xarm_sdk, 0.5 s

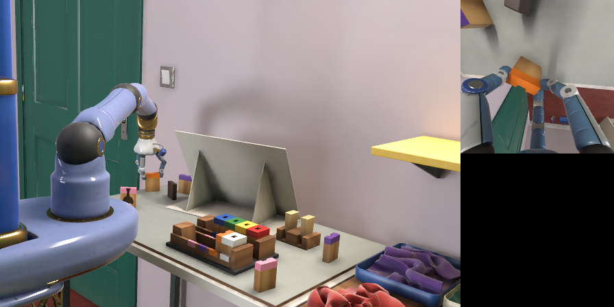R 600 417 76, 9 11 -99, -88 47 -3, 36, tips 0 -55 148, 9 8 148, -9 8 148. Base. Camera -635 -1109 574, 73 65 -20, 68 -74 6
arm.set_servo_cartesian([600.0, 416.7, 75.9, -178.1, 8.0, -118.1])
arm.set_gripper_position(218)
arm.move_thumb(0.0, -55.1, 148.2)
arm.move_index(8.8, 7.9, 148.2)
arm.move_middle(-8.8, 7.7, 148.2)
base.move(0.0, 0.0, 0.0)

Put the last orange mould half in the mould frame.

arm.set_servo_cartesian([599.0, 415.9, 94.0, -178.1, 8.0, -118.1])
arm.set_gripper_position(127)
arm.move_thumb(0.0, -41.8, 147.5)
arm.move_index(5.0, -2.0, 144.3)
arm.move_middle(-5.0, -1.9, 144.4)
base.move(0.0, -0.2, 0.0)
